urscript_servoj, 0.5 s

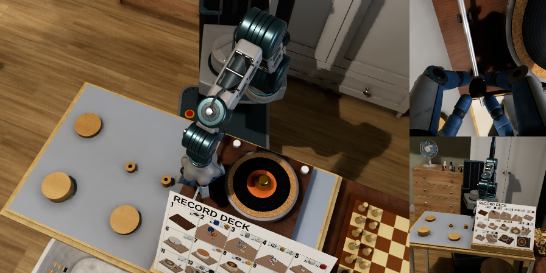R joints -38 67 15 108 -1 57 -45, 510 -73 895, 1 0 -100, 96 28 1, 35, tips 0 -27 158, 27 0 157, 0 27 157, -27 0 157. Torso joints 526. Base. Camera 950 -46 2053, -45 -2 -89, -7 100 1
servoj([-0.6580, 1.1661, 0.2590, 1.8893, -0.0114, 0.9863, -0.7807])
rq_move(200)
set_thumb([0.000, -0.027, 0.158])
set_index([0.027, 0.000, 0.157])
set_middle([0.000, 0.027, 0.157])
set_ring([-0.027, 0.000, 0.157])
set_torso([0.526])
set_base([0.000, 0.000, 0.0000])

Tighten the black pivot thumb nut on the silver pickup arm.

servoj([-0.5571, 1.0473, 0.2166, 1.9480, -0.0189, 0.9795, -1.8555])
rq_move(201)
set_index([0.026, 0.000, 0.157])
set_middle([0.000, 0.026, 0.157])
set_base([0.000, 0.000, 0.0003])
